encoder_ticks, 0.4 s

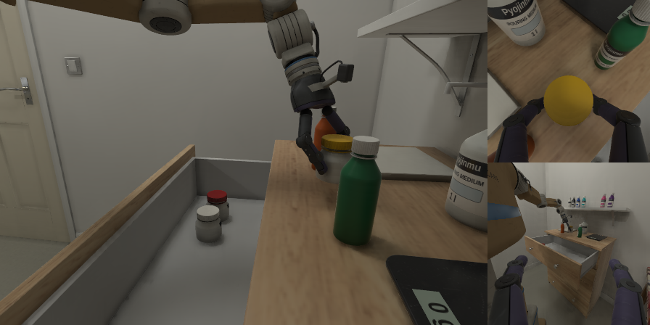R joints 5 44 -10 125 -55 25 134, 277 -96 1120, 5 100 -7, 100 -5 1, 126, tips 0 -74 146, 0 74 147. L joints 19 79 0 44 -73 0 136, 340 736 1014, 50 3 -87, 5 -100 0, 53, tips 0 36 146, 0 -34 146. Torso joints 603. Camera 618 337 1171, -76 56 -33, 60 80 1
2103,2551,1929,3470,1421,2330,3571,126,0,-74,146,0,74,147,2262,2949,2043,2547,1220,2048,3590,53,0,36,146,0,-34,146,603

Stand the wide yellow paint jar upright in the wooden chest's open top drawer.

2104,2551,1928,3469,1421,2329,3571,126,0,-74,146,0,74,147,2211,2955,2091,2564,1215,2053,3600,38,0,11,139,0,4,133,603
